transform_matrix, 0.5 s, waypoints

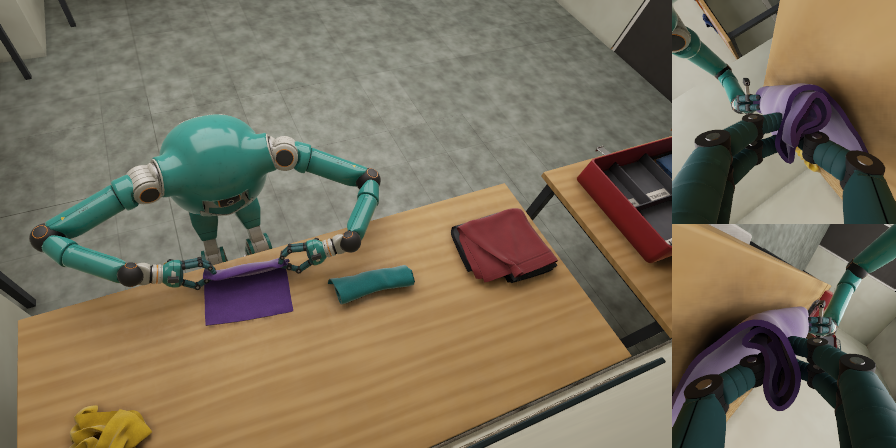R 422 -117 859, 16 94 -29, -51 33 79, 5, tips 0 -13 144, 12 9 145, -12 9 145. L 459 113 859, -16 -94 -29, 60 14 -79, 3, tips 0 13 144, 12 -6 144, -12 -7 144. Base. Camera 1116 -74 2130, -48 27 -83, 37 92 8
right matrix: -0.845 -0.511 0.156 0.422 -0.026 0.332 0.943 -0.117 -0.534 0.793 -0.294 0.859; gripper: 0.005; thumb: 0.000 -0.013 0.144; index: 0.012 0.009 0.145; middle: -0.012 0.009 0.145
left matrix: -0.786 0.597 -0.160 0.459 0.302 0.145 -0.942 0.113 -0.540 -0.789 -0.294 0.859; gripper: 0.003; thumb: 0.000 0.013 0.144; index: 0.012 -0.006 0.144; middle: -0.012 -0.007 0.144
base: 0.000 0.000 0.000

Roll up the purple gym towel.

right matrix: -0.970 -0.187 0.155 0.424 0.090 0.318 0.944 -0.117 -0.226 0.930 -0.291 0.860; gripper: 0.000; thumb: 0.000 0.012 0.130; index: 0.012 -0.010 0.136; middle: -0.012 -0.010 0.136
left matrix: -0.946 0.282 -0.158 0.461 0.230 0.243 -0.943 0.113 -0.228 -0.928 -0.294 0.859; gripper: 0.000; thumb: 0.000 -0.011 0.130; index: 0.012 0.010 0.136; middle: -0.012 0.011 0.135
base: 0.000 0.000 0.001
